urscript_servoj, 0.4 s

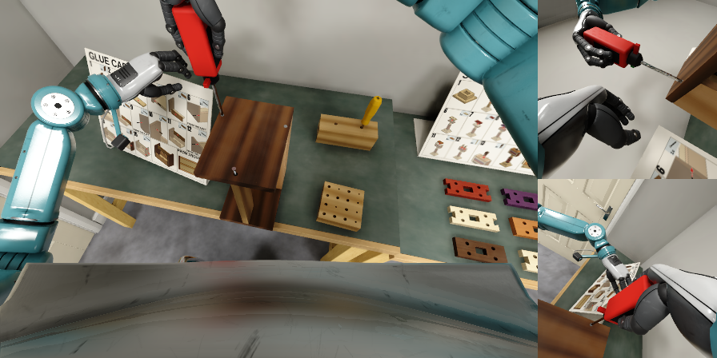R joints 92 5 -72 81 80 -70 11, 463 113 1235, 0 2 -100, 43 90 1, 34, tips 4 21 123, 20 68 125, 5 73 126. L joints 16 32 -5 104 88 -42 -63, 532 197 1121, 63 -42 -65, -32 62 -72, 21, tips 15 -29 124, 21 -64 126, 4 -65 125. Torso joints 439. Base. Head 0 62. Camera 94 0 1477, 47 0 -88, 0 -100 0
servoj([1.6052, 0.0931, -1.2550, 1.4207, 1.3970, -1.2300, 0.1977]) # right
rq_move(164) # right
set_thumb([0.004, 0.021, 0.123]) # right
set_index([0.020, 0.068, 0.125]) # right
set_middle([0.005, 0.073, 0.126]) # right
servoj([0.2762, 0.5505, -0.0946, 1.8136, 1.5439, -0.7313, -1.1079]) # left
rq_move(200) # left
set_thumb([0.015, -0.029, 0.124]) # left
set_index([0.021, -0.064, 0.126]) # left
set_middle([0.004, -0.065, 0.125]) # left
set_torso([0.439])
set_base([0.000, 0.000, 0.0000])
set_head([0.0002, 1.0838])

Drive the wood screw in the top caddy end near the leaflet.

servoj([1.6161, 0.0948, -1.2800, 1.4204, 1.3950, -1.2301, 0.2161]) # right
rq_move(202) # right
set_thumb([0.020, 0.067, 0.103]) # right
set_index([0.020, 0.036, 0.111]) # right
set_middle([0.005, 0.050, 0.118]) # right
servoj([0.2784, 0.5504, -0.0957, 1.8122, 1.5430, -0.7316, -1.1066]) # left
rq_move(199) # left
set_thumb([0.015, -0.028, 0.125]) # left
set_base([0.000, 0.000, 0.0001])
